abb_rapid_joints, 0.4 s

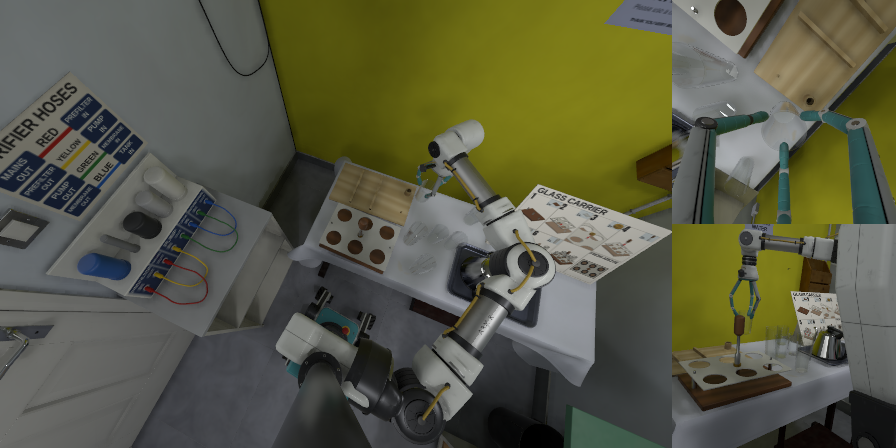R joints 108 19 -96 73 100 -91 40, 721 -70 166, 1 0 -100, 97 23 0, 55, tips 0 -34 199, 30 18 199, -30 17 199. Torso joints 256. Base. Camera 136 21 994, 31 18 -93, 48 -88 -1
MoveAbsJ [107.6,18.7,-95.7,73.1,99.6,-90.7,40.4], vmax, fine, tool0;
g_MoveTo 55.5;
Set_thumb [0.0,-33.7,198.9];
Set_index [29.7,17.7,199.4];
Set_middle [-29.5,17.3,199.1];
Set_torso [255.8];
Set_base [0.0,0.0,0.0];

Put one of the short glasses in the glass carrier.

MoveAbsJ [108.8,12.1,-95.0,79.4,101.3,-89.8,53.3], vmax, fine, tool0;
g_MoveTo 40.9;
Set_thumb [0.0,-20.3,196.3];
Set_index [12.1,6.5,194.7];
Set_middle [-13.1,7.5,195.0];
Set_base [-0.1,0.1,0.0];
